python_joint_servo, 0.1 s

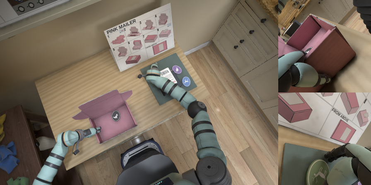R joints 47 36 -43 63 45 -84 99, 609 -325 895, 1 0 -100, 75 -66 0, 81, tips 13 -10 103, 18 88 105, 3 89 105. L joints 43 55 -61 93 -96 58 103, 417 169 887, 0 -3 -100, -1 100 -3, 5, tips 12 -45 103, 17 -63 105, 4 -64 104. Torso joints 350. Base. Camera 262 -54 1940, 24 -12 -96, -45 -89 0
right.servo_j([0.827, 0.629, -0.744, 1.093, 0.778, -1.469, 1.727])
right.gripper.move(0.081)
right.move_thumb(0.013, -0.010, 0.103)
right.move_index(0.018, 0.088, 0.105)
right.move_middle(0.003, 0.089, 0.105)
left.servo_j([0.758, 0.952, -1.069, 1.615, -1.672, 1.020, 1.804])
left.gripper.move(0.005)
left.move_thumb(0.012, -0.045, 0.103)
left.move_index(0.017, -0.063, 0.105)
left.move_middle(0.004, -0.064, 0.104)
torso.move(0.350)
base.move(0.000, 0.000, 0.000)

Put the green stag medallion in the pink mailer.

right.servo_j([0.830, 0.620, -0.749, 1.072, 0.768, -1.450, 1.721])
right.gripper.move(0.080)
right.move_middle(0.004, 0.089, 0.105)
left.servo_j([0.753, 0.945, -1.071, 1.606, -1.670, 1.016, 1.795])
left.gripper.move(0.000)
left.move_thumb(0.014, -0.056, 0.098)
left.move_index(0.018, -0.059, 0.104)
left.move_middle(0.004, -0.063, 0.105)
